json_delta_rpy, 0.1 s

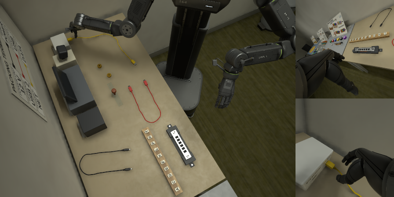R 123 -700 82, 17 -18 -97, -75 -66 -1, 37, tips 13 14 104, 20 64 105, 5 64 105, -8 34 55, -18 32 50. L 445 189 253, 0 0 -100, -100 0 0, 81, tips 13 10 103, 18 -89 104, 3 -89 105, -11 -90 102, -24 -88 86. Base. Camera 959 -38 1198, -41 -9 -91, -23 97 1

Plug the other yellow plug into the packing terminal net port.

{"right": {"position": {"x": -0.6, "y": 5.4, "z": 2.2}, "rotation": {"roll": -0.1, "pitch": 0.0, "yaw": 1.1}}, "left": {"position": {"x": 0.1, "y": 0.4, "z": -0.1}}}
